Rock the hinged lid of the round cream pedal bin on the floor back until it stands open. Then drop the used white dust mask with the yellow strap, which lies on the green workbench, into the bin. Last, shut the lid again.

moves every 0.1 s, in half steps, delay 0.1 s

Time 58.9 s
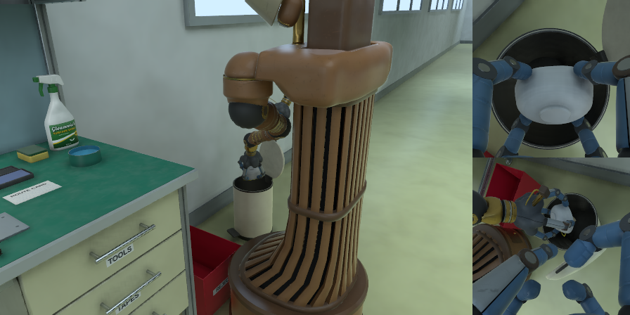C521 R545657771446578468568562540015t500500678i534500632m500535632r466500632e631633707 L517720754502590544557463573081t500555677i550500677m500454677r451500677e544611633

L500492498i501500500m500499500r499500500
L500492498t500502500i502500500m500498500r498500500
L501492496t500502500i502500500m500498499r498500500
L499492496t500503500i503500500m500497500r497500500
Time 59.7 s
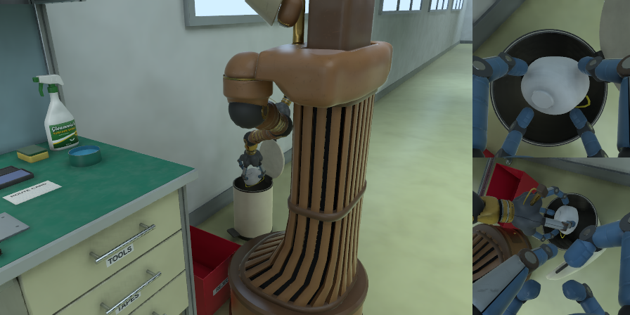C521 R545657771446578468568562540015t500500678i534500632m500535632r466500632e631633707 L517717754502590544557463573112t500569678i564500679m500437678r435500679e545609633

Lt500519500i520500500m500479500r481500500
Lt500511500i514500500
Lt500504500
Lt500499500
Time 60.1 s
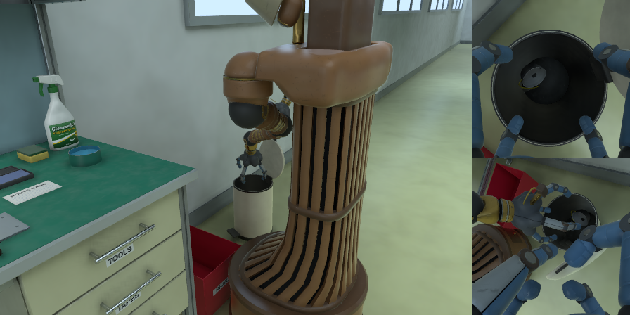C521 R545657771446578468568562540015t500500678i534500632m500535632r466500632e631633707 L517717754502590544557463573154t500589679i584500679m500416679r415500679e545609633

hold
Lm500499500r499500500
hold
L492490492498500500500
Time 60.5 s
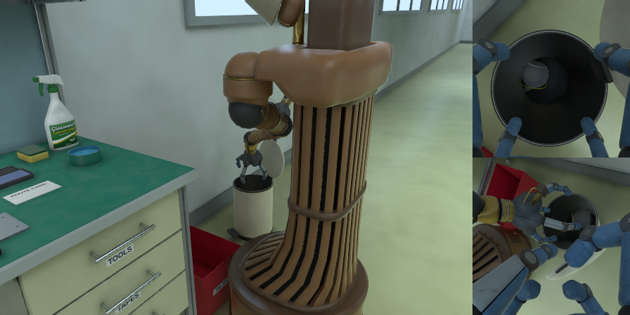C521 R545657771446578468568562540015t500500678i534500632m500535632r466500632e631633707 L517717754502590544557463573155t500588679i587500679m500413679r413500679e545609633

L474480486496500499500
L456468476495500497500
L438456464491500496500e499468514
R501510496 L428448455489500495500e496458518
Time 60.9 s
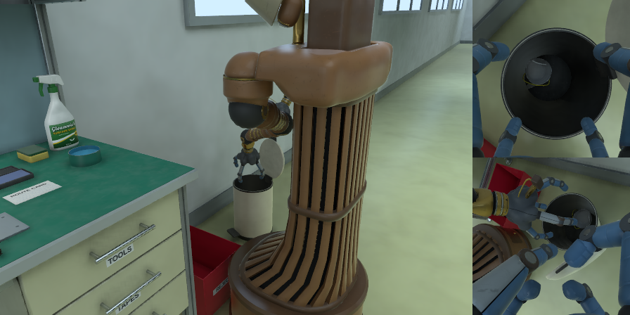C521 R545657771446578468568562540015t500500678i534500632m500535632r466500632e631633707 L511714752503591542557464574156t500588679i587500679m500413679r413500679e546607634

R501530494 L425446452489502495500e490460518
R500544492 L425446451487502495500e484464517
R496552489 L427446449486500497500e482466518
R482544482502500498500 L428448447488500497500
